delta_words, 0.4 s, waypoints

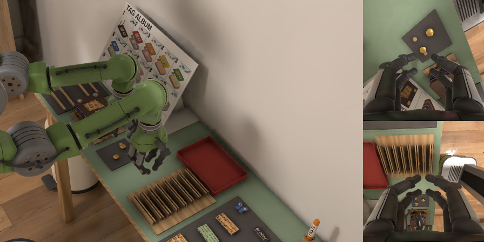R -10 1078 934, 0 100 0, -81 0 -59, 7, tips 19 -12 146, 18 12 147, -18 12 147, -18 -12 147. L -96 1171 1152, -1 100 0, -100 -1 2, 27, tips 19 22 147, 18 -21 147, -18 -21 147, -18 21 147. Base. Camera 1239, 5 70 72, 100 -8 0

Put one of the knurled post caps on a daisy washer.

R right 0i500499500m500500500r500500500 L right 1 down 54 away 1 ccw 3t500500500i500500500m500499500r500500500 B500500500
